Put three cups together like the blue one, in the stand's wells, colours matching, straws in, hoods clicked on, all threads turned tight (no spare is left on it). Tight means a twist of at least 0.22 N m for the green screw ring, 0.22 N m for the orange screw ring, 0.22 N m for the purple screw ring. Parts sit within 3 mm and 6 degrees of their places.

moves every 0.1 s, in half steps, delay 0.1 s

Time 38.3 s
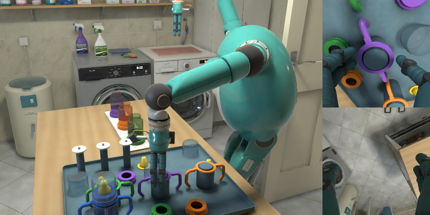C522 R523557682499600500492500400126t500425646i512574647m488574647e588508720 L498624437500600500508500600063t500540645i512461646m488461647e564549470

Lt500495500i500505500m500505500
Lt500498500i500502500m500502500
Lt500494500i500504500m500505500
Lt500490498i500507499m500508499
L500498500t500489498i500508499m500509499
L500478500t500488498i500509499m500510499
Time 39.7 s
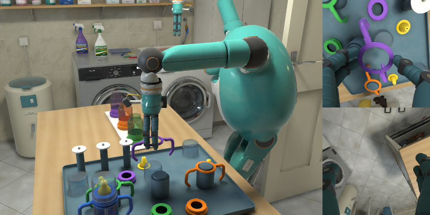C522 R523557682499600500492500400126t500425646i512574647m488574647e588508720 L492602455500600500508500600054t500536645i512466646m488465647e566543470

L468470598
L468474598
L467480600
L465486600
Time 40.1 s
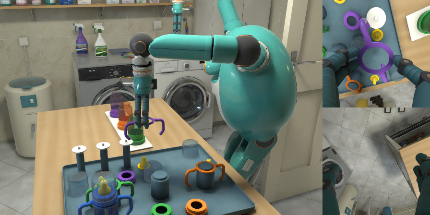C522 R523557682499600500492500400126t500425646i512574647m488574647e588508720 L485596476500600500508500600054t500536645i512466646m488464647e561543472

L465492600
L465496602
L467496600e446500529
L467496600e443498534
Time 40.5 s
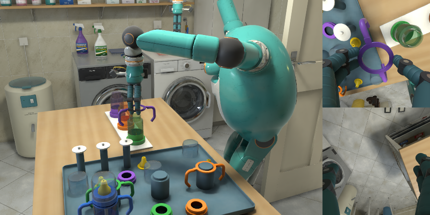C522 R523557682499600500492500400126t500425646i512574647m488574647e588508720 L478594499500600500508500600054t500536645i512466646m488464647e551545476

L465496602e441508536
L467506602e437512542
L465504600
L467506600
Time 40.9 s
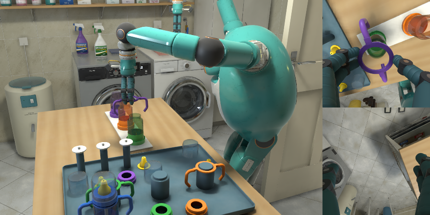C522 R523557682499600500492500400126t500425646i512574647m488574647e588508720 L470594521500600500509500600054t500536645i512466646m488464647e537546484

L467512600
L465514600
L467514600
L467516600501500502500
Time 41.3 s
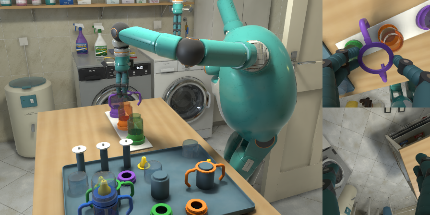C522 R523557682499600500492500400126t500425646i512574647m488574647e588508720 L463597543501600500508500600054t500536645i512466646m488464647e524548497

L467520600
L468524598
L468524598
L467524596
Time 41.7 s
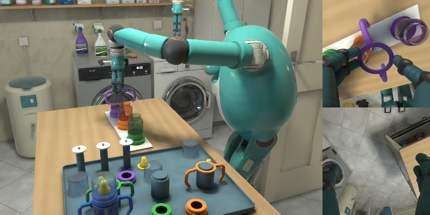C522 R523557682499600500492500400126t500425646i512574647m488574647e588508720 L456601565500600500508500600054t500536645i512466646m488464647e513551514

L471524586
L477522568
L485518545
L494512522
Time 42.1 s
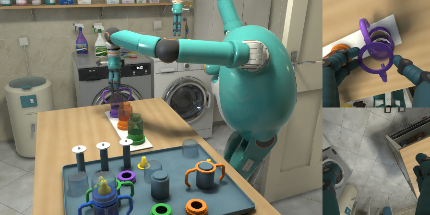C522 R523557682499600500492500400126t500425646i512574647m488574647e588508720 L450606582500600500508500600054t500536645i512466646m488464647e507554532

L498504507
hold
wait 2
L498504499
L498510499
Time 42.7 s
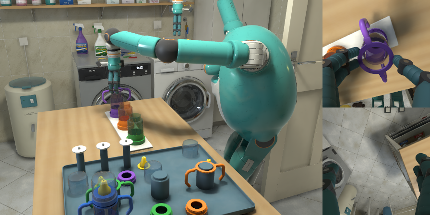C522 R523557682499600500492500400126t500425646i512574647m488574647e588508720 L450607584500600500508500600054t500536645i512466646m488464647e507554535

L498512499
L500512500
L500510500
L500508500
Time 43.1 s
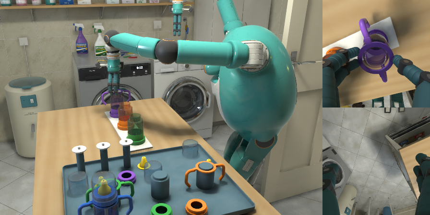C522 R523557682499600500492500400126t500425646i512574647m488574647e588508720 L449609584500600500508500600054t500536645i512466646m488464647e507556535

L500504500
hold
hold
L500506500
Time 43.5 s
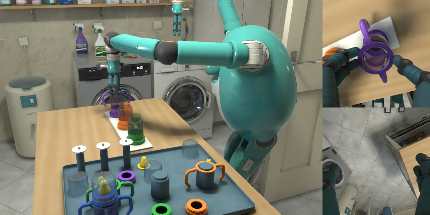C522 R523557682499600500492500400126t500425646i512574647m488574647e588508720 L449610584500600500508500600054t500536645i512466646m488464647e507556535

L500510500
L500514500
L500514500
L500512500
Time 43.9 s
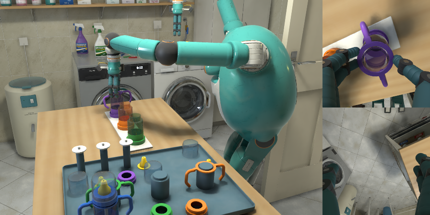C522 R523557682499600500492500400126t500425646i512574647m488574647e588508720 L449612584500600500508500600053t500536645i512465646m488466646e507557535

L500512500t500492499i500506499m500504499
L500508500t500503501i500498501m500498501
hold
Lt500504501i500498501m500498501
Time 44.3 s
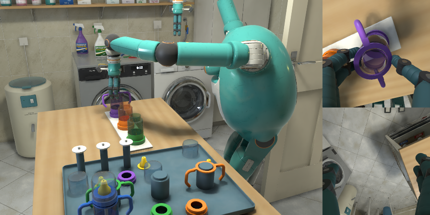C522 R524557682499600500492500400126t500425646i512574647m488574647e588508720 L449613584500600500508500600049t500533645i512467646m488467646e507558535

Lt500502500i500498500m500498501
Lt500501500i500498500
L500500500500500500500t500499500
hold
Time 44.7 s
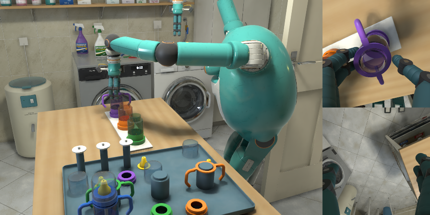C522 R524557682499600500492500400126t500425646i512574647m488574647e588508720 L449613584500600500508500600053t500536645i512466646m488466646e507558535

hold
R500500500 Li500501500m500499501
hold
Lt500506500i500495500m500492501
L498500501t500511500i500490500m500486500
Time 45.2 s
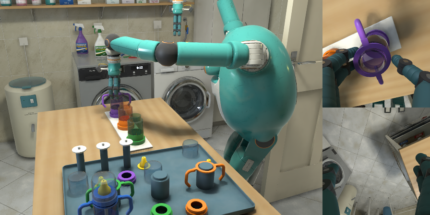C522 R523557682499600500492500400126t500425646i512574647m488574647e588508720 L449613584500600499508501600053t500535646i512465647m488465647e507557535

L498498501m500485500
L500496500m500493499
Li500497500m500500499
Lm500503499
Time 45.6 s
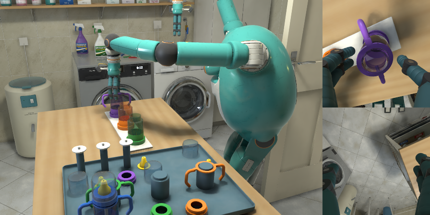C522 R523557682499600500492500400126t500425646i512574647m488574647e588508720 L449613584500600500508500600074t500545646i512456647m488452647e507557535

hold
hold
L488504495
L479508491
L486512493
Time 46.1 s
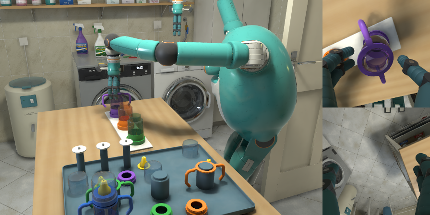C522 R523557682499600500492500400126t500425646i512574647m488574647e588508720 L448613583500600500508500600074t500546646i512455647m488455646e507557536

L497514497
L501514496
L501510496
L501504496
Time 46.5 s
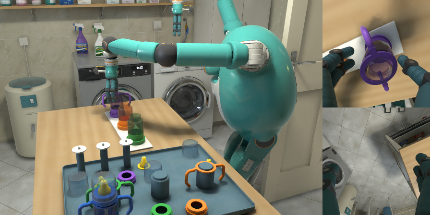C522 R523557682499600500492500400126t500425646i512574647m488574647e588508720 L446616582500600500508500600074t500546646i512455647m488455646e506559537

L499498496
L499492496
L501490498
L501490498
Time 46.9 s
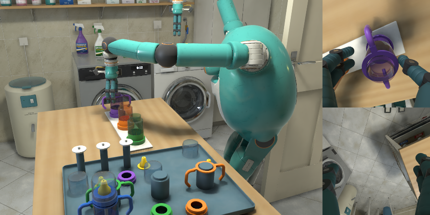C522 R523557682499600500492500400126t500425646i512574647m488574647e588508720 L446616581500600500508500600074t500546646i512455647m488455646e506559536

L501492496
L501492496
L501494498
L499494498
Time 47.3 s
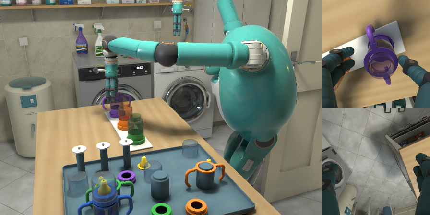C522 R523557682499600500492500400126t500425646i512574647m488574647e588508720 L447614580500600500508500600074t500546646i512455647m488455646e507558535

L499496498
hold
L500500500
L501502502
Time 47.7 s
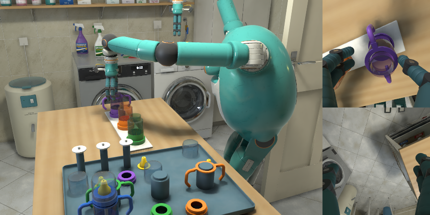C522 R523557682499600500492500400126t500425646i512574647m488574647e588508720 L447613580500600500508500600074t500546646i512455647m488455646e507557535

L499504504
L500506506
L500508506
L498506507
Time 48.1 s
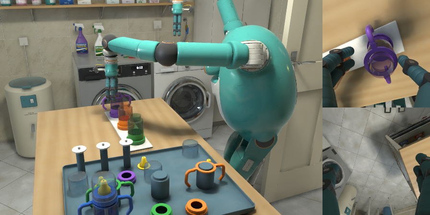C522 R523557682499600500492500400126t500425646i512574647m488574647e588508720 L447613581500600500508500600074t500546646i512455647m488455646e507558536

L498502509
L498492509
L499484504
L499476502
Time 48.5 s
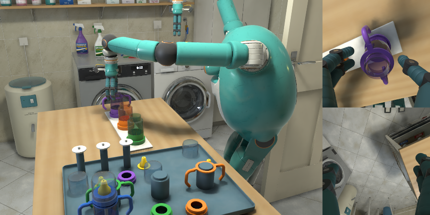C522 R523557682499600500492500400126t500425646i512574647m488574647e588508720 L446612583500600500509500600074t500546646i512455647m488455646e506557538

L499470502
L501468502
L501474502
L500484500
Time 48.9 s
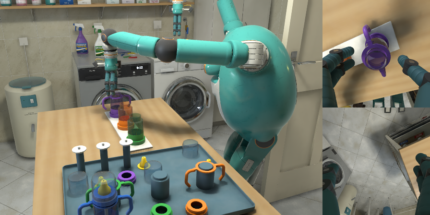C522 R523557682499600500492500400126t500425646i512574647m488574647e588508720 L446607583500600500508500600074t500546646i512455647m488455646e506555538

hold
hold
hold
L511500480t500498500i500502500m500502500
L526498458t500494500i500505500m500505500
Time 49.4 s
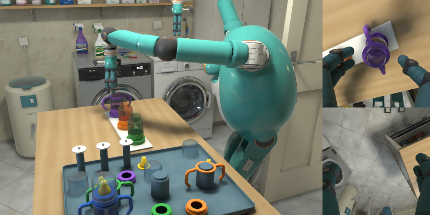C522 R523557682499600500492500400126t500425646i512574647m488574647e588508720 L446605583500600500508500600074t500546646i512455647m488455646e506554539

L541498435t500498500i500502500m500502500
L551500420t500494500i500505500m500506501
L557500412t500501500i500499500m500499500
L557500412t500502500m500499500
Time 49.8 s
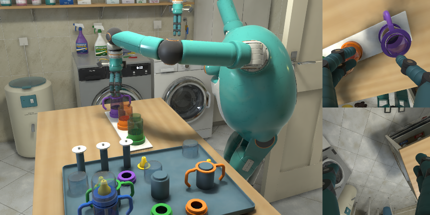C522 R523557682499600500492500400126t500425646i512574647m488574647e588508720 L454605570499600500508501600067t500542646i512458647m488458646e510553520

L557500410
L557500410
L559500410
L557500412
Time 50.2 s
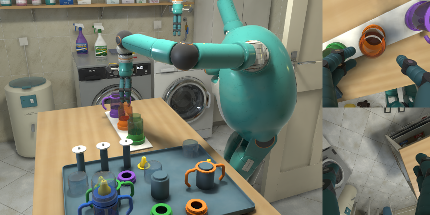C522 R523557682499600500492500400126t500425646i512574647m488574647e588508720 L467605551499600500508500600069t500544646i512458647m488457646e522552499

L557500412
L557500412
L557502410
L557504410
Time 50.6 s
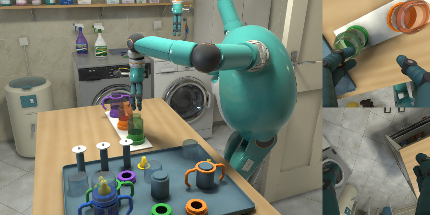C522 R523557682499600500492500400126t500425646i512574647m488574647e588508720 L479605531499600500508500600069t500544646i512458647m488457646e538550483

L557506410
L557508412
L557508412
L557508412499500498500
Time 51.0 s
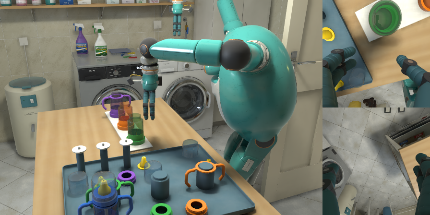C522 R523557682499600500492500400126t500425646i512574647m488574647e588508720 L492607511499600500508500600070t500544646i512457647m488457646e557545473

L557508412
L557508410
L557508410
L557510412
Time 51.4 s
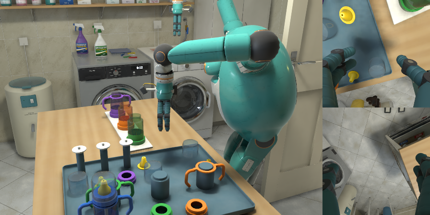C522 R523557682499600500492500400126t500425646i512574647m488574647e588508720 L504608492500600500508500600070t500544646i512457647m488457646e576538470

L557508412e561478504
L557508410502500499500
L555508413
L557510412
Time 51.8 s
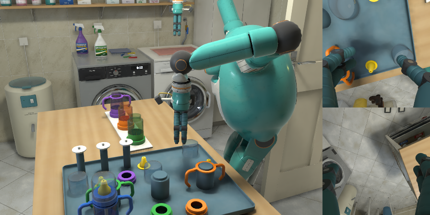C522 R523557682499600500492500400126t500425646i512574647m488574647e588507720 L517610472499600500509500600070t500544646i512457647m488457646e590532471

L555508417
L550508423
L539506438
L528504457
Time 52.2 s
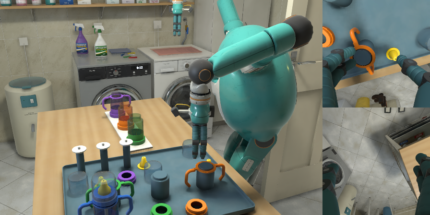C522 R523557682499600500492500400126t500425646i512574647m488574647e588508720 L529612454500600501509499600070t500544646i512457647m488457646e597529473

L515502477
hold
hold
hold
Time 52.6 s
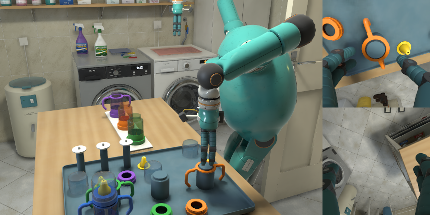C522 R523557682499600500492500400126t500425646i512574647m488574647e588508720 L532613448500600500508500600070t500544646i512457647m488457646e598529474

hold
L500516500
L500532500
L500540500
L499538498
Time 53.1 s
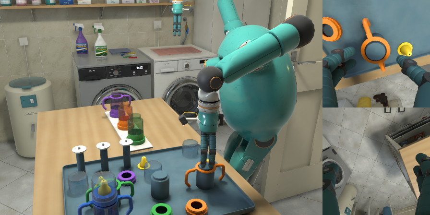C522 R523557682499600500492500400126t500425646i512574647m488574647e588508720 L533616448500600500509500600070t500544646i512457647m488457646e597529473

L499530498
L500520500
L501510502
hold
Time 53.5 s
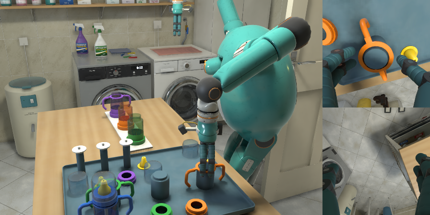C522 R523557682499600500492500400126t500425646i512574647m488574647e588508720 L532623448500600500509500600070t500544646i512457647m488457646e595530472

hold
hold
L501500498t500495500i500505500m500505500
hold
Lt500495500i500505500m500505500
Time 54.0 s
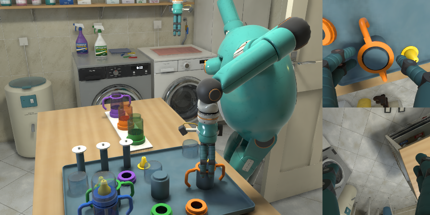C522 R523557682499600500492500400126t500425646i512574647m488574647e588508720 L533624448500600500508500600066t500542646i512459647m488459646e595530472

Lt500495500i500505500m500505500
Lt500498500i500502500m500502500
Lt500494499i500505499m500504499
Lt500490498i500507499m500507499
L500496500t500489498i500508499m500509499
L499478502t500488498i500509499m500509499
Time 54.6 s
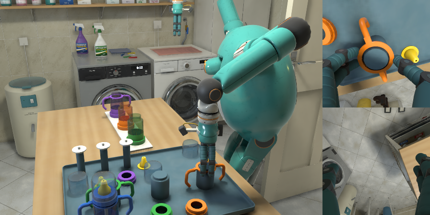C522 R523557682499600500492500400126t500425646i512574647m488574647e588508720 L533623448500600500508500600055t500536645i512465646m488464646e595530472

L493454506m500510499e516498504
L480432518e513500503
L465424530
L446442545
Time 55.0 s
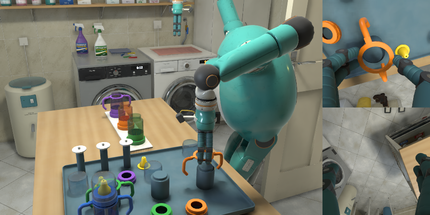C522 R523557682499600500492500400126t500425646i512574647m488574647e588508720 L530612450499600500509500600054t500536645i512465646m488465646e597530473

L429468560
L421484569
L418490574
L421490575
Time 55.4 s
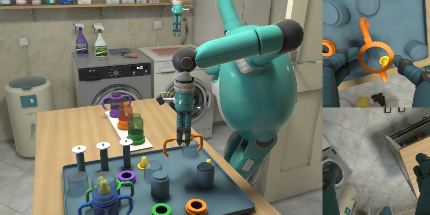C522 R523557682499600500492500400126t500425646i512574647m488574647e588508720 L514605464500600500509500600054t500536645i512465646m488465646e590532471

L423490576500500500500
L425490578
L427490582
L431490584
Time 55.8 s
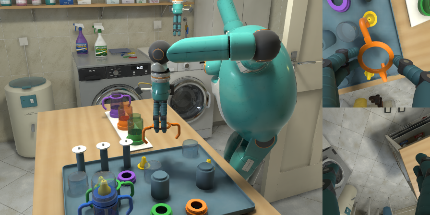C522 R523557682499600500492500400126t500425646i512574647m488574647e588508720 L498603481500600500509500600054t500536645i512465646m488465646e574538470

L434490588
L439490591e417518524
L443490590e425516528
L447488595e422516535
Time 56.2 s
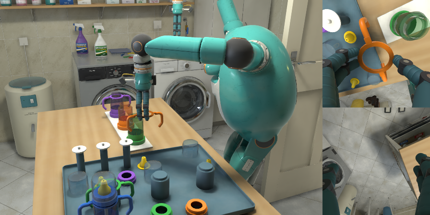C522 R523557682499600500492500400126t500425646i512574647m488574647e588508720 L484600500500600500509500600054t500536645i512465646m488465646e556545473

L451494596
L452496598
L458510598
L460514600
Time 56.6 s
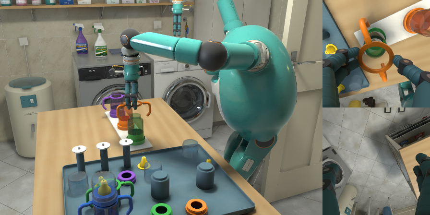C522 R523557682499600500492500400126t500425646i512574647m488574647e588508720 L473599522501600500509500600054t500536645i512465646m488465646e539548482

L462520599
L466522596501500502500
L468524589
L476524566
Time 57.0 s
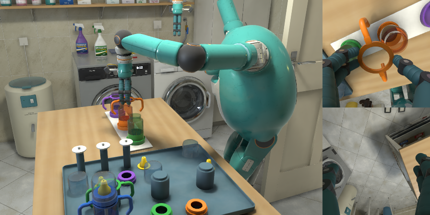C522 R523557682499600500492500400126t500425646i512574647m488574647e588508720 L465603543500600500509500600054t500536645i512465646m488465646e525552495

L485524545
L493514520
L499506504
hold
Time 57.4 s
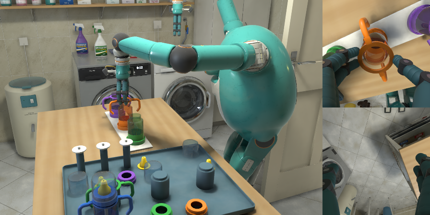C522 R523557682499600500492500400126t500425646i512574647m488574647e588508720 L462607551500600500509500600054t500536645i512465646m488465646e519555502

hold
hold
L500504500
L499510498
L499512498
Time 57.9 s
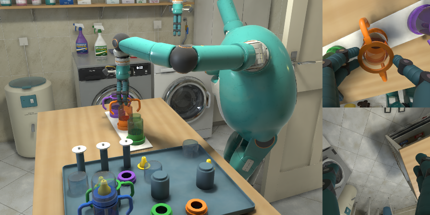C522 R523557682499600500492500400126t500425646i512574647m488574647e588508720 L462608551500600501509499600054t500536645i512465646m488465646e519555502

L500510500
L500510500
hold
hold
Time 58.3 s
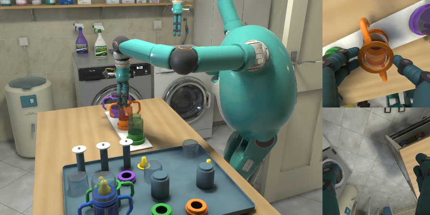C522 R523557682499600500492500400126t500425646i512574647m488574647e588508720 L462610551500600501509499600054t500536645i512465646m488465646e519557502

hold
L500504500
L500510500
L500514500
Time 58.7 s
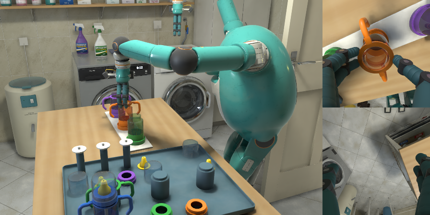C522 R523557682499600500492500400126t500425646i512574647m488574647e588508720 L462611551500600501509499600054t500536645i512465646m488465646e519557502

L500512500
L500510500
L500508500498500501500
hold
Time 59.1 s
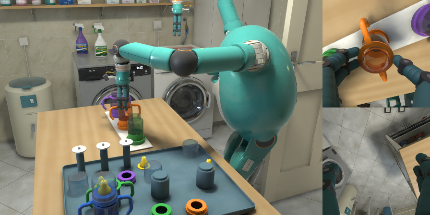C522 R523557682499600500492500400126t500425646i512574647m488574647e588508720 L462614551500600500509500600054t500536645i512465646m488465646e519558502

L500500500500500500500
L500500500
hold
Lt500492499i500506499m500507499
Lt500497500i500502500m500502500
L500502500t500501500i500499500m500499500
Lt500502500i500498500m500498500
